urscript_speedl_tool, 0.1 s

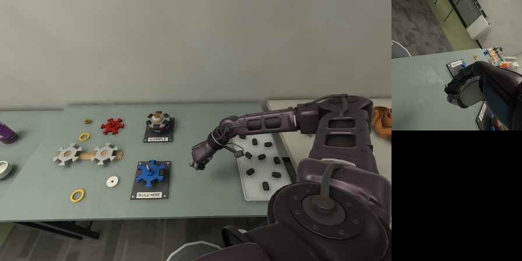R 19 566 304, -5 100 8, -90 -1 -43, 18, tips 12 24 104, 21 54 106, 5 55 105, -8 36 47, -18 35 43. Base. Head -31 50. Camera 689, 0 77 64, 100 0 0

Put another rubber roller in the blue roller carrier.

speedl(in_tool([-0.114, 0.202, -0.044, 0.33, -0.12, -0.55]), a=5)
rq_move(245)
set_thumb([0.000, 0.000, 0.000])
set_index([0.000, 0.000, 0.000])
set_middle([0.000, 0.000, 0.000])
set_ring([0.000, 0.000, 0.000])
set_little([0.000, 0.000, 0.000])
set_base([0.000, 0.000, 0.00])
set_head([0.00, 0.00])
